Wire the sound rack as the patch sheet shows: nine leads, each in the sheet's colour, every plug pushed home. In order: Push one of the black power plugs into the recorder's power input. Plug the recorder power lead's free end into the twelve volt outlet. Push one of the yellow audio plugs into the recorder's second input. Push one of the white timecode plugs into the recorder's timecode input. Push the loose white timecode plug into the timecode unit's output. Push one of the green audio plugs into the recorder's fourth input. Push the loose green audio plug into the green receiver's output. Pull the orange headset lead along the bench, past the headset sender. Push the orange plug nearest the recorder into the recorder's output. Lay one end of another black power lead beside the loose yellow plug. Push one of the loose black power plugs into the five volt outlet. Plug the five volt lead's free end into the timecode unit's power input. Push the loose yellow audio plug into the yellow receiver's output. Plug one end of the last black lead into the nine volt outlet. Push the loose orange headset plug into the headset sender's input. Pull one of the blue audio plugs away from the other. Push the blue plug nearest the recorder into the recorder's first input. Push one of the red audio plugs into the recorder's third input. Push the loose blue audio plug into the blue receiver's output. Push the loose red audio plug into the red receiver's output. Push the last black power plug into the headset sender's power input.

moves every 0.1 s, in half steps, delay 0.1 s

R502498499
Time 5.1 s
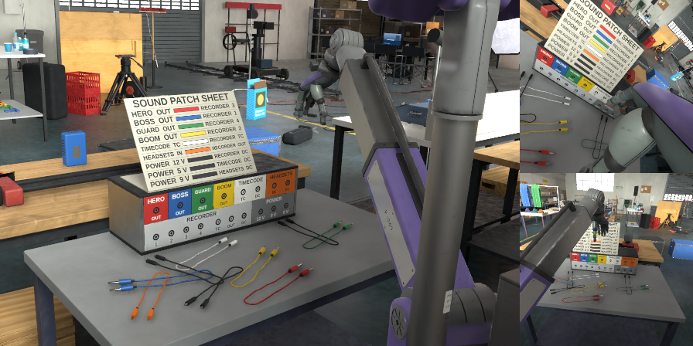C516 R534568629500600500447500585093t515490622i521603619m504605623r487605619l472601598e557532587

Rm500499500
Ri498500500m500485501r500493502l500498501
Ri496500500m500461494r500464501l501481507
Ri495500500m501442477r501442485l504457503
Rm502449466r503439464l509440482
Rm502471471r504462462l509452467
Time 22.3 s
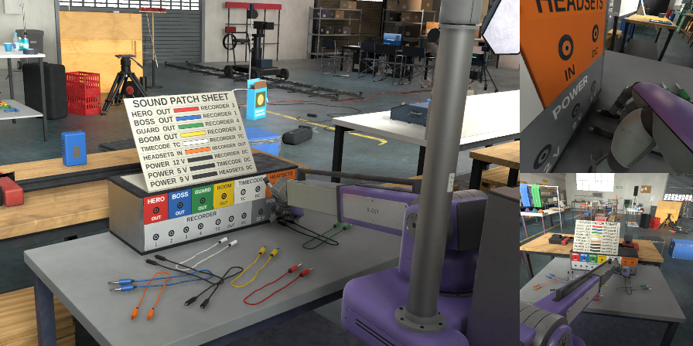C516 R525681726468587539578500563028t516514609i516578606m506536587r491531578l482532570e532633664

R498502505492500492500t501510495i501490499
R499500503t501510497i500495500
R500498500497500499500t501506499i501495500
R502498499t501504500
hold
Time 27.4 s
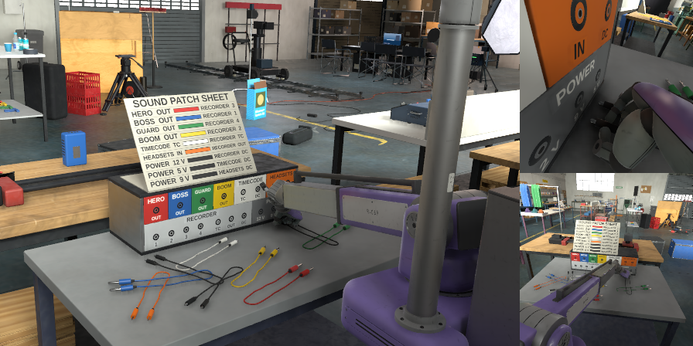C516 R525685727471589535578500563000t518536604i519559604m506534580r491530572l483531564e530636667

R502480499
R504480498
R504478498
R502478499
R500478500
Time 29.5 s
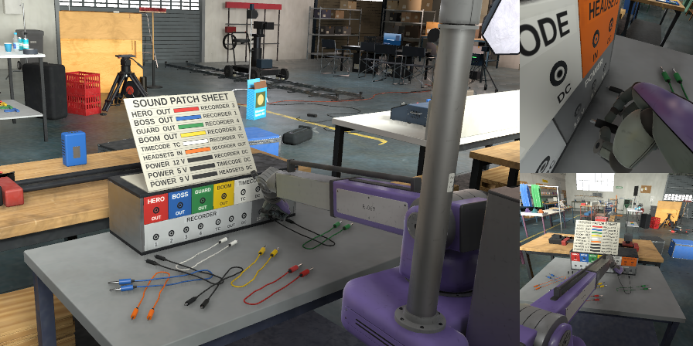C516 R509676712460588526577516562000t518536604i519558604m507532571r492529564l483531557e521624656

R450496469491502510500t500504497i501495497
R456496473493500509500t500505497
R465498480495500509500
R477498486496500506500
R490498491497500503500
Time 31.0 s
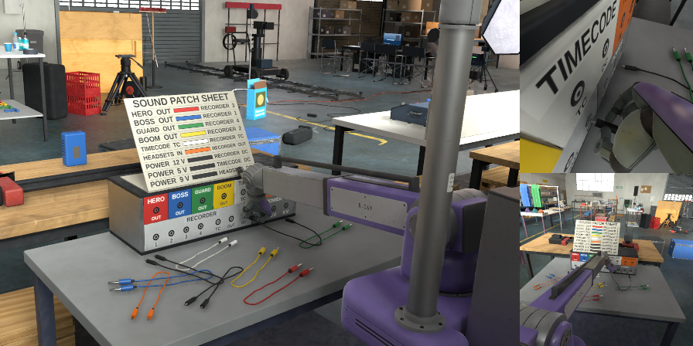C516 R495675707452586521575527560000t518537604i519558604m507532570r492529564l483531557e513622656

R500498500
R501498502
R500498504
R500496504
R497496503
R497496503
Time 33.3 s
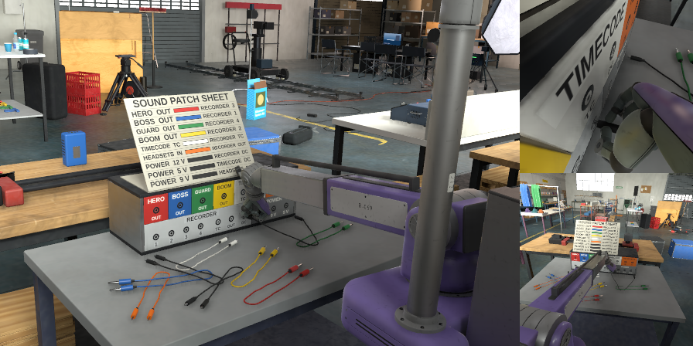C516 R493675709452585521575527560000t517537603i519558604m507532570r492529564l483531557e511622657

R496500506t502510494i502490495
R496500506t503510493
R496500506
R496500506t503511493
hold
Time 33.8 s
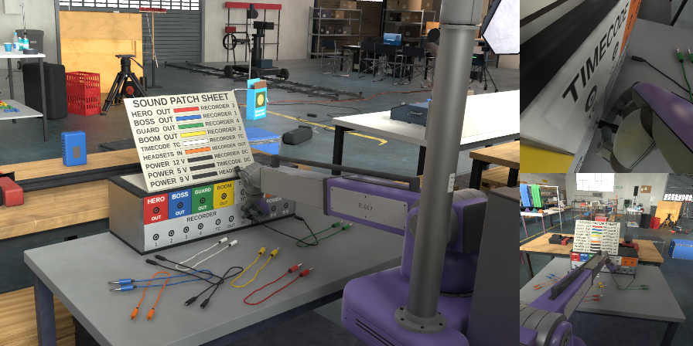C516 R493675709452585521575527560000t517537604i519557604m507532570r492529564l483531557e511622658

hold
hold
hold
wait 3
Rt504516488i503487491
Rt504518486i503484489
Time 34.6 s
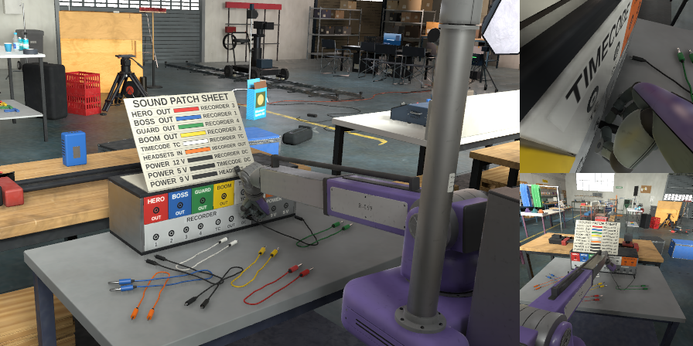C516 R493675710452585521575527560000t517537604i519557603m507532570r492529564l483531557e511622658

R497498503t505520485i504483488
hold
R496500506
hold
R494500507
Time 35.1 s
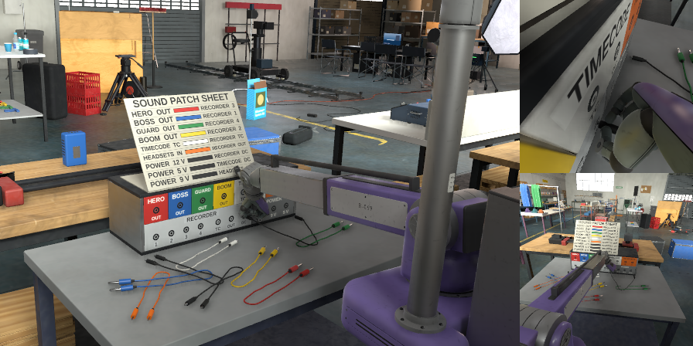C516 R493675710452585521575527560000t517538604i519557604m507532570r492529564l483531557e511622658

R496500506
R496500506
R498500505
hold
hold
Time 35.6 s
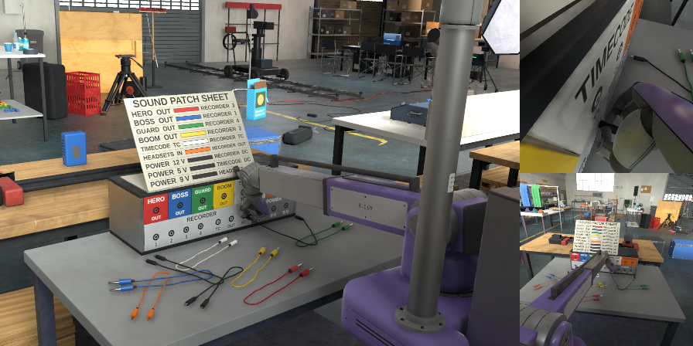C516 R492675710452585521575527560000t517538604i519557604m507532570r492529564l483531557e510622659

R499500503
Rt504516489i503487492
R498500501t501506497i501495498r500500499
Rt500499500i500501500r500500499
Rr499500500
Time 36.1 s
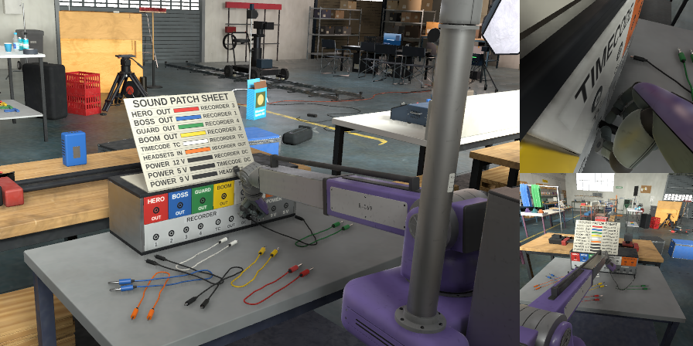C516 R492675710452585521575527560000t517537604i519557604m507532570r492529564l483531557e510622659

Rt500499500i500501500r499500500
Rt500498500i500501500r500500499
Rt500496501i499503501r500500499
R502498499t499492500i498508502m500500504r500500503l500500503
Rt500493501i498510502m500501507r500499505l500500505
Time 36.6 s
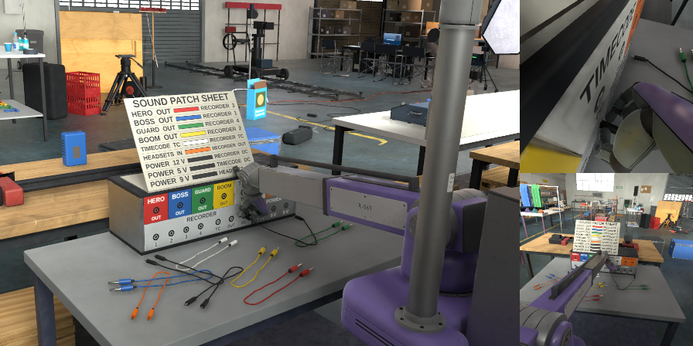C516 R492675710452585521575527560000t517532605i518562604m507532571r492528565l483531557e510622659

Rt500497500i499507501m500500509r499502509l499501510
Ri500501500m500503510l500500506
Rr500501504l500500503
Rt500500499m500502504r500501503l500500504
R505490496m500501503r500501503l500501505
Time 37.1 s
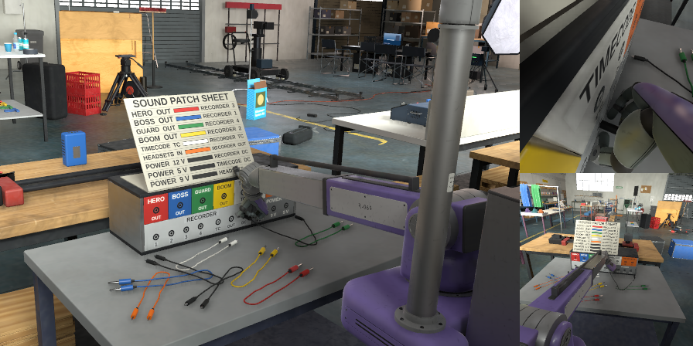C516 R492675710452585521575527560007t517529604i518567605m507535583r492530575l482531566e510622659

R508480492m500501503
R513468486r500501502
R520460485m499501502l500501502
R532460493501500497500
R545468505503500497500
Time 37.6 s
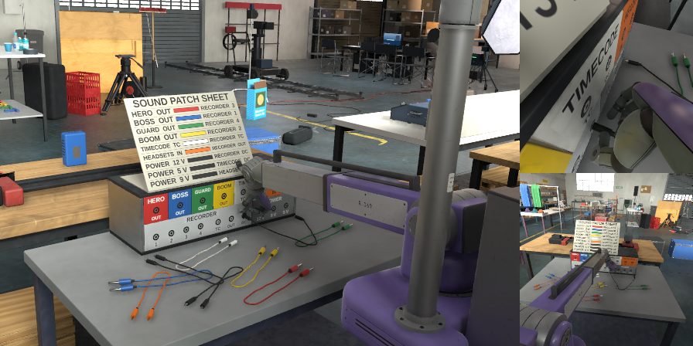C516 R496668708453586521575527560007t517529604i518567605m506536586r492532578l482532570e513616656

R559480521507500495500
R570490536508500494500
R575500544509500492500
R580504551511500491500
R581504552511498491500
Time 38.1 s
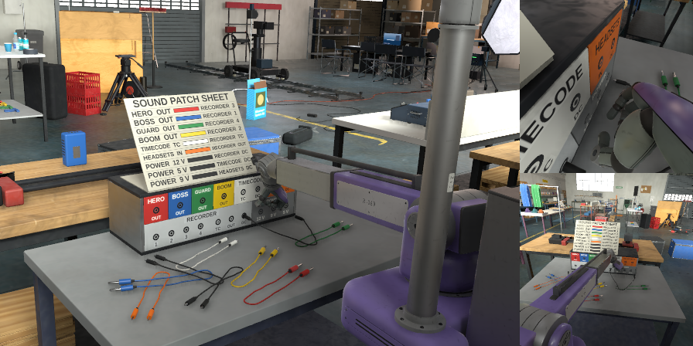C516 R513666717458587527577518562007t517529604i518567605m506536586r492532579l482532571e526616661

R584500555512498493500
R583502552510500493500
R580504551512500493500
R576506550511500491500
R571508550511500491500
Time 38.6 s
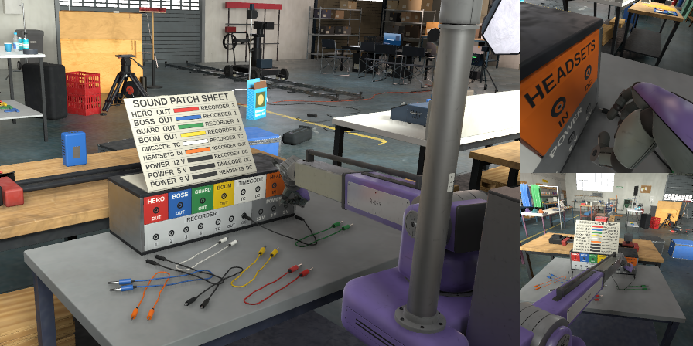C516 R533668731463587534577507564007t517529604i518567605m506536586r492532579l482532571e541620670

R558514545510500493500
R546522537508500494500
R528534529
R514544522
R501548517
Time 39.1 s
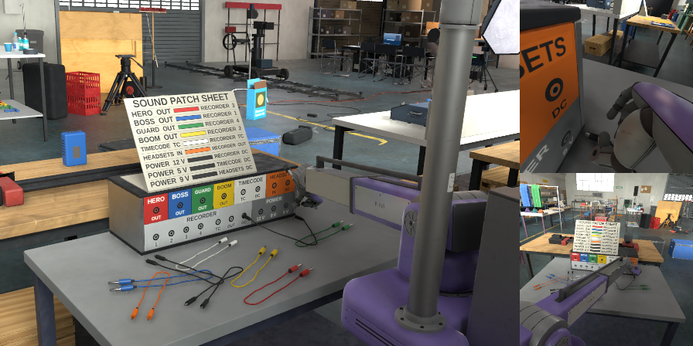C516 R543675741467586538576501564007t517529604i518567605m506536586r492532579l482532571e548629677

R494546511
R494538507
R497526503
hold
hold
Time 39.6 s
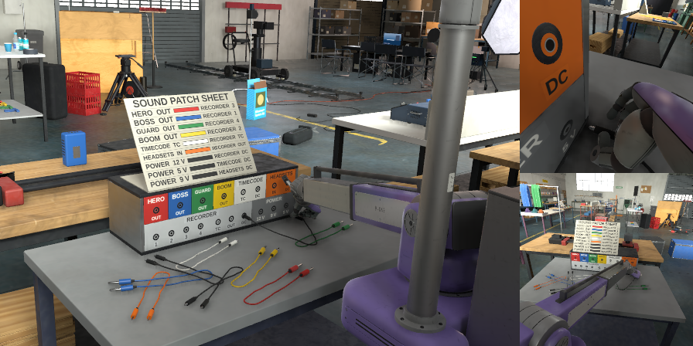C516 R542684743467586539577501564007t517529604i518567605m506536586r492532579l482532571e547636679

R501498497
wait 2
R500500500
R499504498502498499500
R500506496
R499508494502498499500
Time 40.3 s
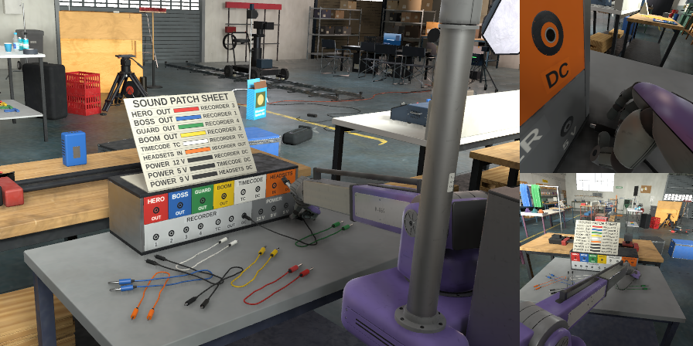C516 R541685742467586539576500565007t517529604i518567605m506536586r492532579l482532571e547638679

R500508496502498499500
R501508497
R502506499
R502506499
R502506499
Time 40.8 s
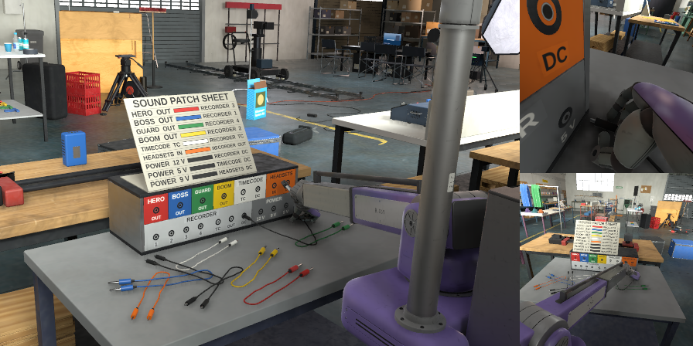C516 R541687742467586539575499566007t517529604i518566605m506536586r492532579l482532571e547640678

R501498497
hold
Rm501501501
hold
hold
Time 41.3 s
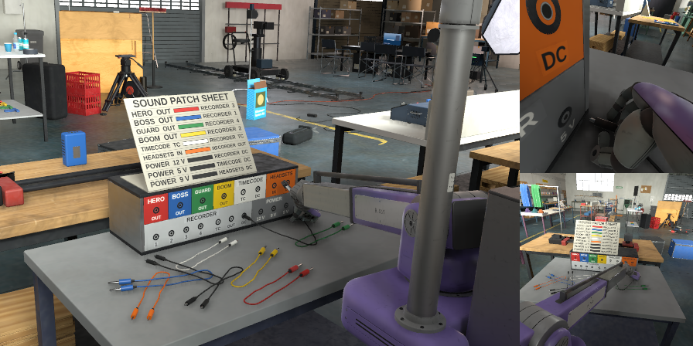C516 R541687742467586539575499566007t517529604i518566605m507536587r492532579l482532571e547640678

Ri499500500m499500500
Rm499500500
hold
Rt500501500i500499500
Rt500505501i500496500
Rt500505500
Ri500495499
Ri501495499
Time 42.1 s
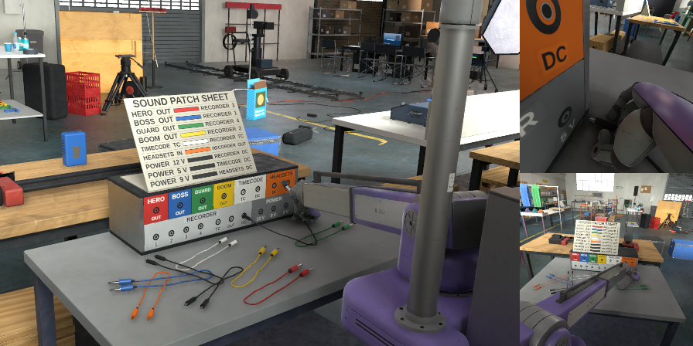C516 R541687742467586539575499566001t517533604i518563605m506536587r492532579l482532571e547640678

Rt500501500i501495499
Rt500502500i501495499
Ri499500500
Rt500501499i500498499m500500499r500499498l500500499
R502500499t500502498i500497498m501498496r500499496l501499497
